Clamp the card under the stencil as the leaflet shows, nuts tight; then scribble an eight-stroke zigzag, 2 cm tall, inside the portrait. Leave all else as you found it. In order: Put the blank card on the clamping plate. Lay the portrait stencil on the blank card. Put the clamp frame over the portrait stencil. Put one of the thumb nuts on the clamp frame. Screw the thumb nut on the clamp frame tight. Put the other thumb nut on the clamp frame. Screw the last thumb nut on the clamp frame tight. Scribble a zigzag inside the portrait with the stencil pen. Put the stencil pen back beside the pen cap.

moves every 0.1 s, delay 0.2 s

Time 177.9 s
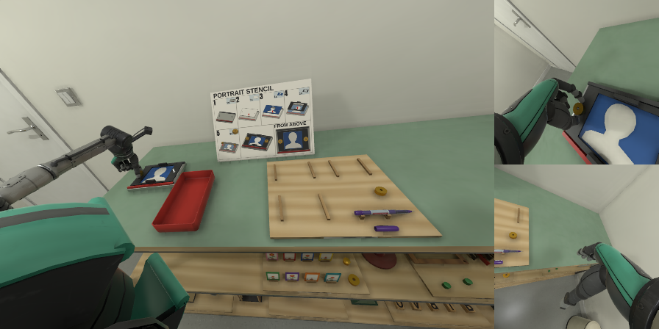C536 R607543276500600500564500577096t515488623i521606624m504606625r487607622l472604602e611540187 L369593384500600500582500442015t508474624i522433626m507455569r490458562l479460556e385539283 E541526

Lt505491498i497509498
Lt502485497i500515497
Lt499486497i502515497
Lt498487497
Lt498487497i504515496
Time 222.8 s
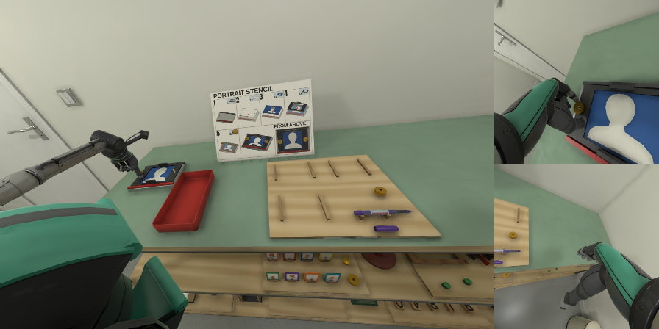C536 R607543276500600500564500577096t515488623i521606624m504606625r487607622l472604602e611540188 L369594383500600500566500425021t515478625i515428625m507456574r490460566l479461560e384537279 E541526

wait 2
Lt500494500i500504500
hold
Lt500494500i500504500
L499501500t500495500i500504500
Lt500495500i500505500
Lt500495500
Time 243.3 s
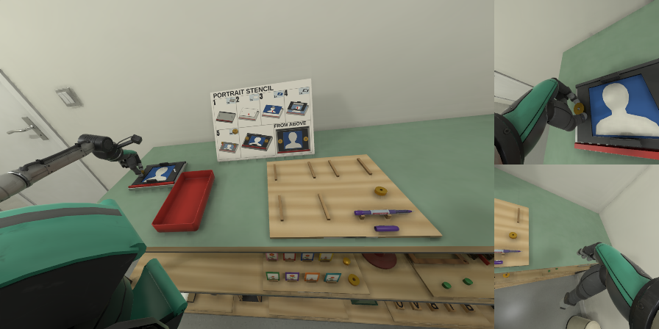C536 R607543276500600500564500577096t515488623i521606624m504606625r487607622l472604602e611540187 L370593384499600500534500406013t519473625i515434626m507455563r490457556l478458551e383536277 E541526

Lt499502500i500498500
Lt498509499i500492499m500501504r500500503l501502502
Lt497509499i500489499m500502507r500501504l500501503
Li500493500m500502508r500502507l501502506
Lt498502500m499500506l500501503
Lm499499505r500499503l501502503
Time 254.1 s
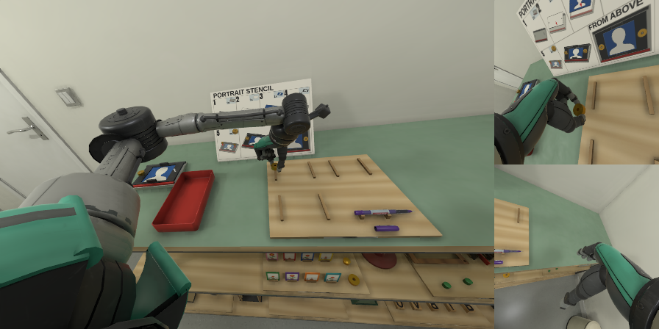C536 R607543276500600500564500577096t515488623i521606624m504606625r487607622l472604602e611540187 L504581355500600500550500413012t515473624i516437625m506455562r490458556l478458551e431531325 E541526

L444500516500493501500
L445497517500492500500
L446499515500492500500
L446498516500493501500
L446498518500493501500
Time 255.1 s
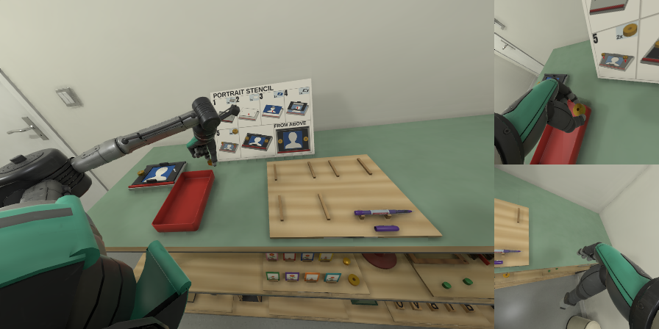C536 R607543276500600500564500577096t515488623i521606624m504606625r487607622l472604602e611540187 L446581372500600499571499429012t515473624i516437625m506455562r490458556l478458551e397539302 E541526

L445500517500493501500
L445500518500493501500e490505486
L447501517501493500500e492506489
L452502515501493500500e494505491
L459503511501494500500e495502493
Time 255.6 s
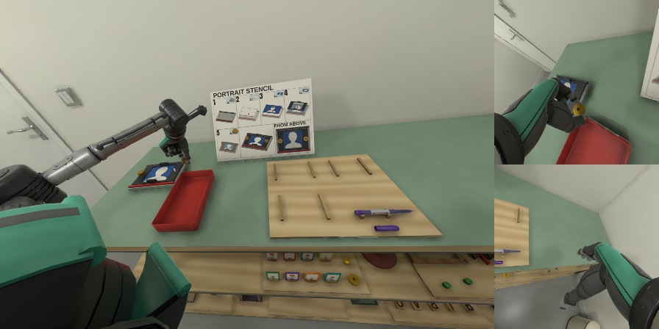C536 R607543276500600500564500577096t515488623i521606624m504606625r487607622l472604602e611540188 L421581380500600499578500437012t516473624i516437625m506455562r490457555l478458551e391541294 E541526

L472510507e497502497
L485516504
L495515502500499501500
L499509500
hold
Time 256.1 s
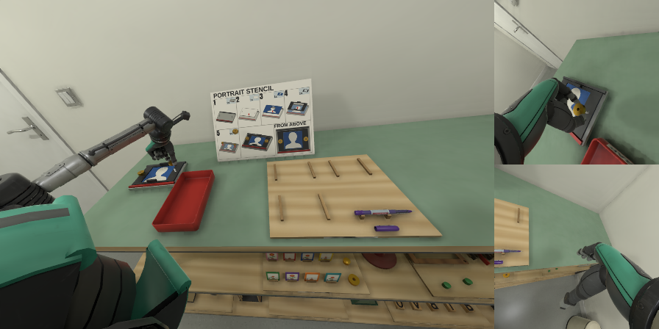C536 R607543276500600500564500577096t515488623i521606624m504606625r487607622l472604602e611540188 L408586384500600500581500442012t516473624i516437625m506455562r490457555l478458551e390542292 E541526

L499501499
hold
hold
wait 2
L500501499
L500503498
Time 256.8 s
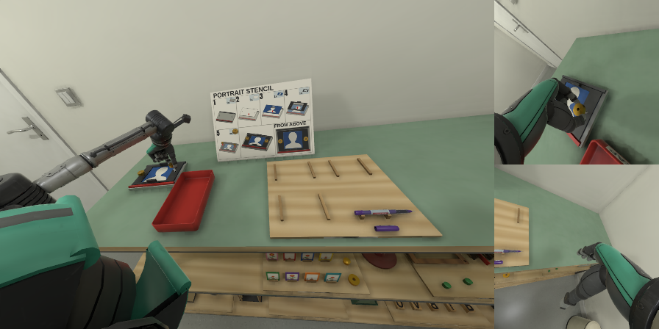C536 R607543276500600500564500577096t515488623i521606624m504606625r487607622l472604602e611540187 L408588384500600500582500442012t516473624i516437625m506455562r490457555l478458551e390542292 E541526

L500505498
L500505499
L500504500
L500504500
L500504500
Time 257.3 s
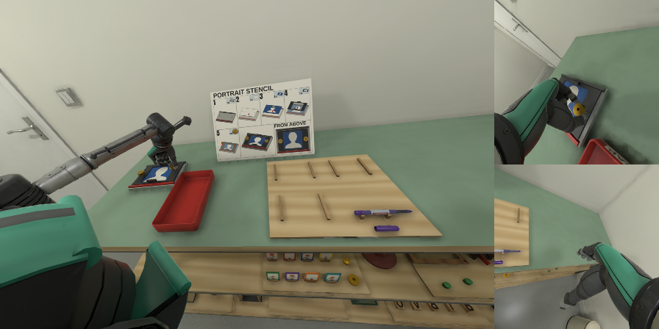C536 R607543276500600500564500577096t515488623i521606624m504606625r487607622l472604602e611540187 L408590383500600500582500442012t516473624i516437625m506455562r490457555l478458551e390542292 E541526

L500505499
L500505499
L499505499
hold
hold
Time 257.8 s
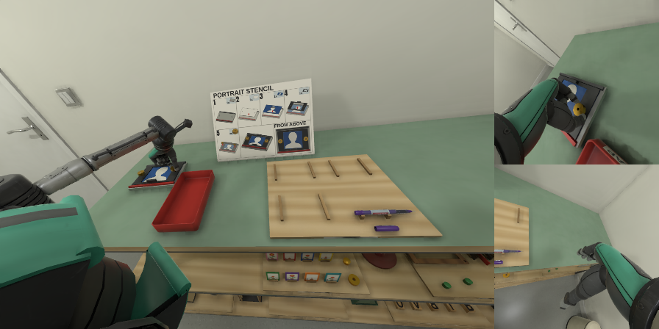C536 R607543276500600500564500577096t515488623i521606624m504606625r487607622l472604602e611540187 L408593383500600500582500442012t517473624i516437625m506455562r490457555l478458551e390542292 E541526

hold
Lt501494498i501506498m500500501r500500501l500500501
Lt500504500i500496500m500500502r500501502
Lt500505500i500495500m500500503l500501502
Lt500504500i499496500r500501502l501501502
Lt501502500m500500503r500500502l501501502
Lt502501500i499500500r500500502
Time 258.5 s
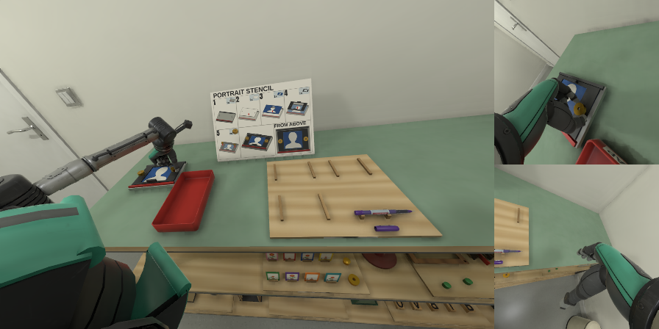C536 R607543276500600500564500577096t515488623i521606624m504606625r487607622l472604602e611540187 L407593383499600500582500442019t517477624i516432625m506455565r490458558l478459553e390542291 E541526

Lt501499500i499502500l500500501
Lt501494499i500506499m500500501r500500501l500500501
Lt500487498i501513498r500500501l500500501
Lt500484497i502516497m500500501
Lt496487498i502514497m500500501
Lt496487497i503514496r500500501l500500501
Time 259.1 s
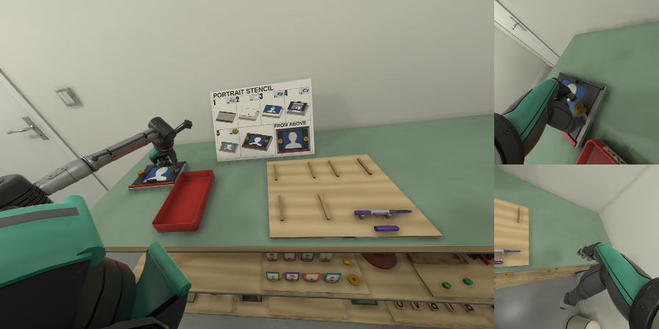C536 R607543276500600500564500577096t515488623i521606624m504606625r487607622l472604602e611540187 L408593383500600500582500442012t518473623i515437625m506455567r490458560l478459555e390542291 E541526

Lt496487497i504514496m500500501
Lt496486496i505514495
Lt496485496i505515495
Lt497484497m500500501
L500500500t498483497i502516495
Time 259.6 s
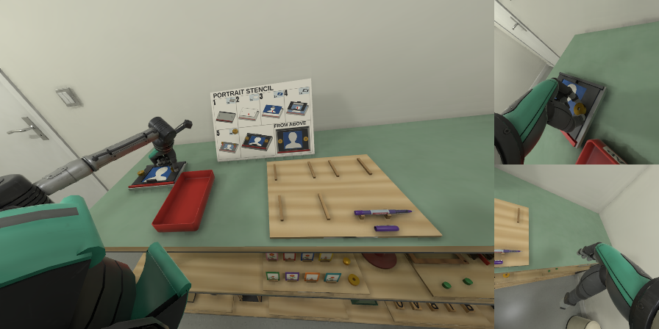C536 R607543276500600500564500577096t515488623i521606624m504606625r487607622l472604602e611540187 L408593383500600500582500442010t511472624i522438626m506455568r490458561l478459556e390542292 E541526

Li500516496
Lt501483498i499516496
Lt496498500i503502500
Lt495501500i505499499
hold
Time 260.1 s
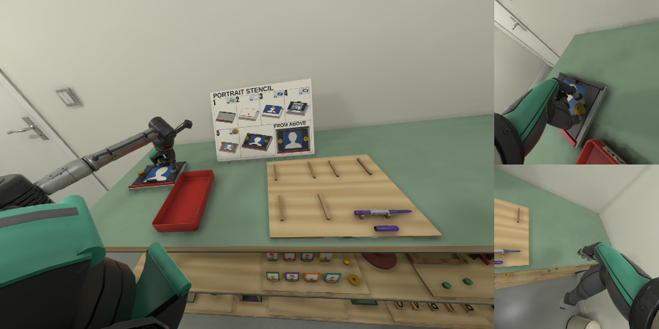C536 R607543276500600500564500577096t515488623i521606624m504606625r487607622l472604602e611540187 L408592383499600500582500442004t503467624i529442626m506455569r490458561l478459556e390542292 E541526

Lt501505500i499495500
Lt508508500i491492500
Lt515508500i485492500
Lt516506500i486495500
Lt510499499i491502499
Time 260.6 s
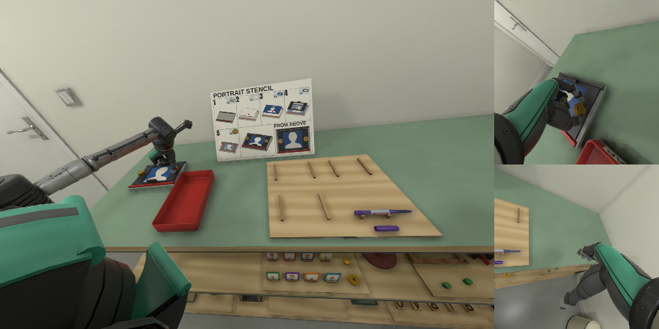C536 R607543276500600500564500577096t515488623i521606624m504606625r487607622l472604602e611540187 L408593383500600500582500442017t511476624i521433625m506455569r490458561l478459556e390542292 E541526

Lt504491498i497510498
Lt501485497i501516497
Lt497486497i502515497
hold
Lt497487497i503514496
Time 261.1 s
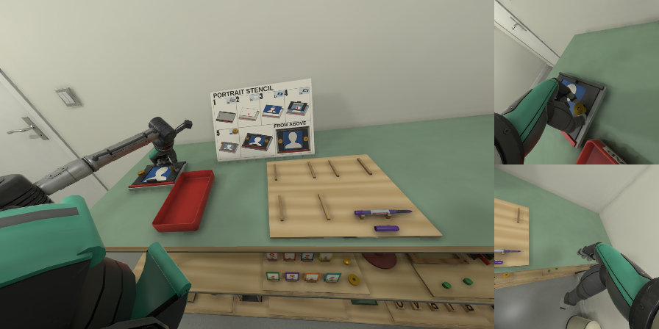C536 R607543276500600500564500577096t515488623i521606624m504606625r487607622l472604602e611540187 L408593383499600500582500442012t517473624i515437625m506455569r490458561l478459556e390542292 E541526

Lt497486497i505514496
Lt496485497
Lt496484497i505515496
Lt497483497i503516495
Lt499483497i502516495
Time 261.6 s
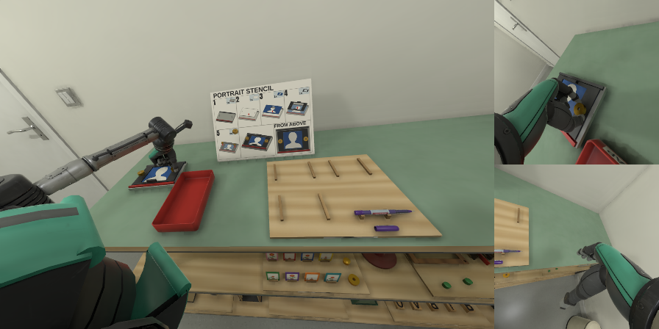C536 R607543276500600500564500577096t515488623i521606624m504606625r487607622l472604602e611540187 L408592383499600500582500442010t510472624i523438626m506455569r490458561l478459556e390542292 E541526

Lt501483497i499516495
Lt496496500i503503500
Lt495499500i503500500
Lt495502500i504498500
Lt499504500i501497500
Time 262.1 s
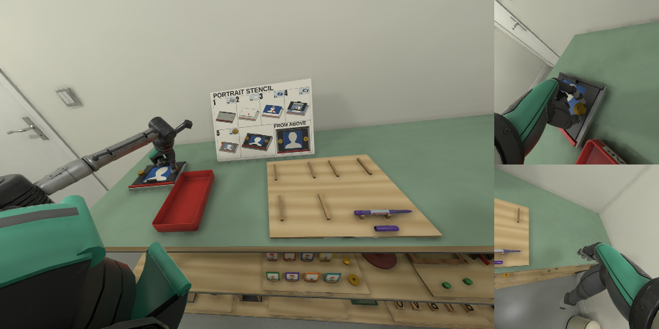C536 R607543276500600500564500577096t515488623i521606624m504606625r487607622l472604602e611540187 L408593383500600500582500442004t502468624i530441626m506455569r490458561l478459556e390542292 E541526

Lt506507500i495494500
Lt513508500i487493500
Lt517506500i484494500
Lt513502499i489499499
Lt507494499i495506499
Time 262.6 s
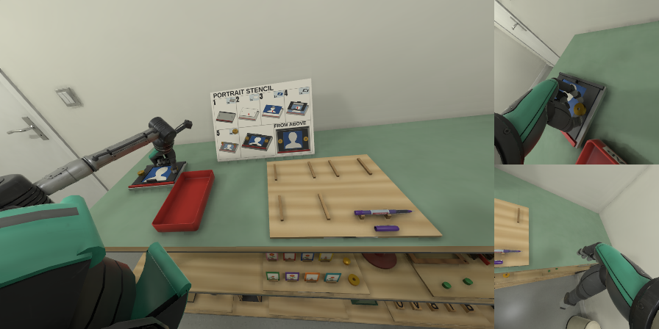C536 R607543276500600500564500577096t515488623i521606624m504606625r487607622l472604602e611540187 L408593383500600500582500442017t514476624i518433626m506455569r490458561l478459556e390542292 E541526

Lt502487497i500513497
Lt500485497i502515497
Lt497486497i502514496
Lt497487497i503514496
Lt496486497i503514496
Lt496485497i505515496
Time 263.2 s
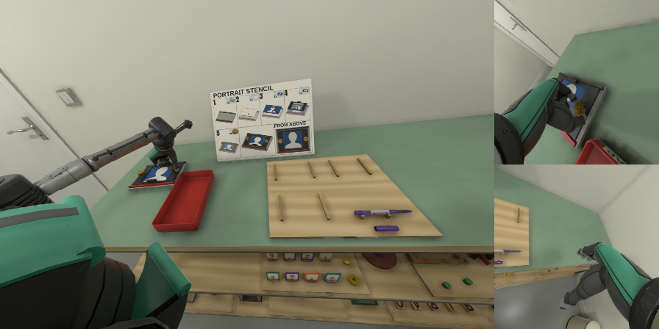C536 R607543276500600500564500577096t515488623i521606624m504606625r487607622l472604602e611540187 L408593383499600500582500442012t517473624i516437625m506455569r490458561l478459556e390542292 E541526

Lt496484497
Lt496483496i504516495
Lt498482497i502516495
Lt499482497i501517495
hold
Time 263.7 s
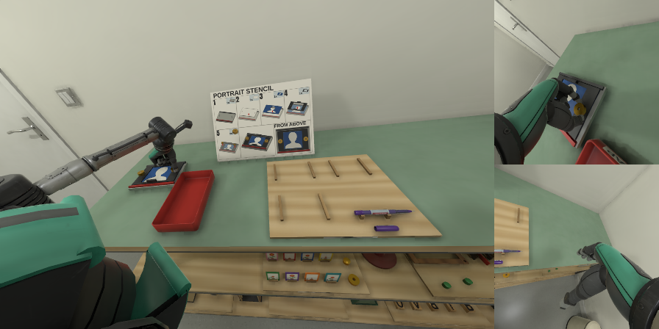C536 R607543276500600500564500577096t515488623i521606624m504606625r487607622l472604602e611540188 L408593383500600500582500442009t509471624i524438626m506455569r490458561l478459556e390542292 E541526

Lt496498500i503502500
Lt496502500i504499500
Lt497503500i503497500
Lt503506500i498494500
Lt510508500i490492500
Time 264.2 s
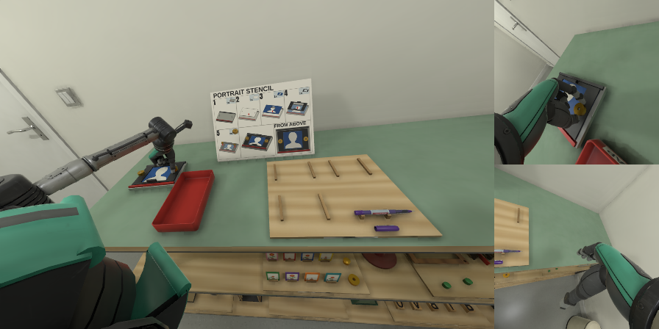C536 R607543276500600500564500577096t515488623i521606624m504606625r487607622l472604602e611540187 L408593383500600500582500442005t500469624i532441626m506455569r490458561l478459556e390542292 E541526

Lt516508500i485493500
Lt514504500i486497500
Lt509498499i492503499
Lt503489498i498511498
Lt501485497i501516497
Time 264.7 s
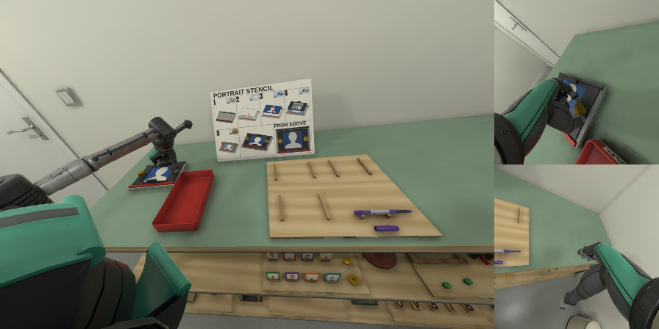C536 R607543276500600500564500577096t515488623i521606624m504606625r487607622l472604602e611540187 L408593383500600500582500442017t517476624i516433626m506455569r490458561l478459556e390542292 E541526

Lt497486497i502515496
Li503514496
Lt497486497
Lt497485497i505514496
Lt496484496i505515495
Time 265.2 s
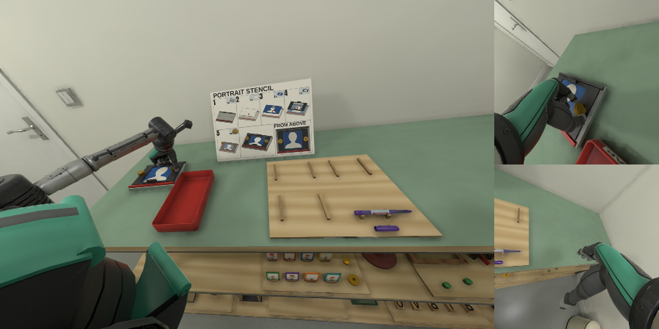C536 R607543276500600500564500577096t515488623i521606624m504606625r487607622l472604602e611540187 L408593383499600500582500442012t516473624i516437626m506455569r490458561l478459556e390542292 E541526

Lt496483496i505515495
Lt497483497i502516495
Lt499483497i500516495
Lt502483498i499516496
Lt497497500i504503500
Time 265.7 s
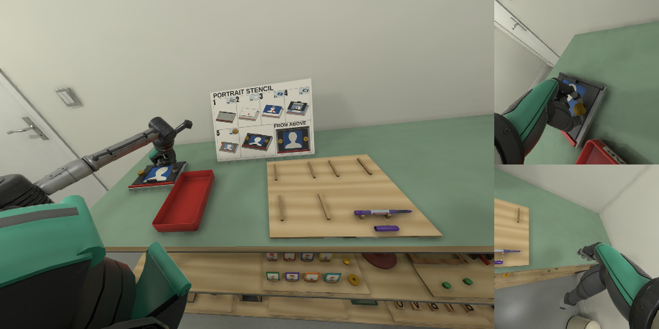C536 R607543276500600500564500577096t515488623i521606624m504606625r487607622l472604602e611540187 L408593383500600500582500442007t506470624i526439626m506455569r490458561l478459556e390542292 E541526

Lt495500500i504500500
Lt495502500i503498500
Lt500504500i500496500
Lt507507500i493493500
Lt515508500i487493500
